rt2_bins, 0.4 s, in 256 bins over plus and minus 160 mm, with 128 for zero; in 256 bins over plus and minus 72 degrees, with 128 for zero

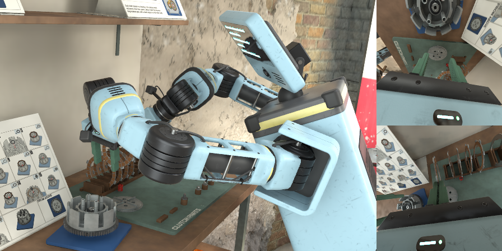R 547 107 207, 69 9 -71, -7 -98 -20, 2. L 537 268 180, 5 -31 -95, 97 -20 11, 50. Base. Camera -59 1377 602, 31 -92 -24, -94 -34 9

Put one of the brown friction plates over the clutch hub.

0 111 121 129 155 131 130 254 130 94 146 111 121 109 138 128 128 128
